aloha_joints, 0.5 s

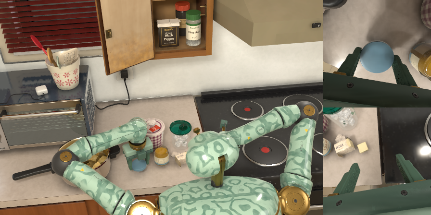R joints 142 26 -90 137 -127 105 72, 422 -56 113, 62 8 -78, 12 -99 0, 73. L joints 143 56 -112 123 136 -103 115, 468 249 47, 14 4 -99, 33 -94 1, 61. Torso joints 185. Camera -713 206 1175, 81 -4 -59, -8 -100 -4
[2.500, 0.972, -1.963, 2.150, 2.372, -1.795, 2.006, 0.56, 2.477, 0.451, -1.563, 2.390, -2.213, 1.840, 1.264, 0.66, 0.185]

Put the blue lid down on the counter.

[2.428, 0.997, -1.961, 2.199, 2.255, -1.747, 1.955, 0.47, 2.490, 0.744, -1.533, 2.449, -2.072, 1.837, 1.033, 0.66, 0.185]
